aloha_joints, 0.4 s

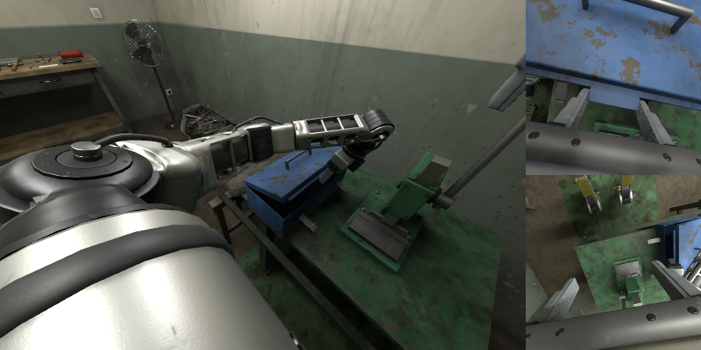R joints 120 14 -71 87 -59 115 -95, 341 -22 566, 0 0 -100, 0 100 0, 110. L joints 67 25 -65 68 -129 106 125, 549 229 213, 0 30 -95, 100 0 0, 70. Torso joints 405. Camera 96 61 615, 48 54 -69, 74 -67 0
[1.176, 0.430, -1.135, 1.195, -2.252, 1.849, 2.186, 0.63, 2.093, 0.243, -1.234, 1.515, -1.036, 2.009, -1.658, 1.00, 0.405]

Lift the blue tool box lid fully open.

[1.451, 0.571, -1.398, 1.255, -2.003, 1.865, 2.187, 0.58, 2.091, 0.244, -1.235, 1.523, -1.036, 2.006, -1.653, 1.00, 0.407]
